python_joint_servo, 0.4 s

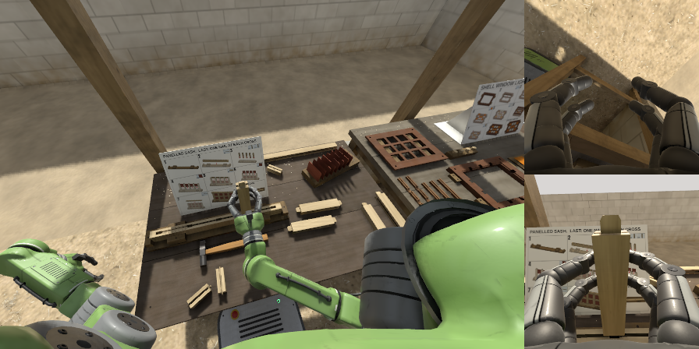R joints -53 -47 42 98 75 63 -20, 453 -37 975, 100 -1 0, -1 -100 0, 32, tips 19 -23 145, 18 24 146, -18 24 146, -18 -23 146. L joints 52 16 21 59 140 118 -59, 382 575 756, 0 0 -100, 84 54 0, 50, tips 18 33 147, 18 -33 146, -18 -33 146, -18 33 147. Torso joints 700. Base. Head -14 53. Camera 104 -17 1539, 59 -15 -80, -24 -97 0
right.servo_j([-0.931, -0.827, 0.732, 1.703, 1.302, 1.103, -0.346])
right.gripper.move(0.032)
right.move_thumb(0.019, -0.023, 0.145)
right.move_index(0.018, 0.024, 0.146)
right.move_middle(-0.018, 0.024, 0.146)
right.move_ring(-0.018, -0.023, 0.146)
left.servo_j([0.900, 0.280, 0.360, 1.038, 2.450, 2.066, -1.032])
left.gripper.move(0.050)
left.move_thumb(0.018, 0.033, 0.147)
left.move_index(0.018, -0.033, 0.146)
left.move_middle(-0.018, -0.033, 0.146)
left.move_ring(-0.018, 0.033, 0.147)
torso.move(0.700)
base.move(0.000, 0.000, 0.000)
head.move(-0.247, 0.919)

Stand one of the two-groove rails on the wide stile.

right.servo_j([-0.924, -0.824, 0.725, 1.697, 1.301, 1.090, -0.335])
right.gripper.move(0.017)
right.move_thumb(0.019, 0.007, 0.131)
right.move_index(0.017, -0.021, 0.121)
right.move_middle(-0.019, -0.020, 0.121)
right.move_ring(-0.019, 0.020, 0.121)
